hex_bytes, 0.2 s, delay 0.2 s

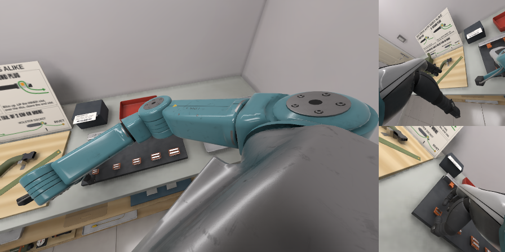R -348 502 183, 0 100 0, -28 0 96, 20, tips 17 22 107, 17 71 108, 7 43 74. L -451 302 20, 0 100 0, 75 0 -66, 96, tips 15 12 123, 21 -106 124, 4 -106 125. Base. Head -49 52. Camera 529, 0 78 62, 100 0 0

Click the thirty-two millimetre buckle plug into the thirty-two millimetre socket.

7C083275C80080D799C9C800800800800800800800800800800800800800800800000800800800800800800800800800800800800800800
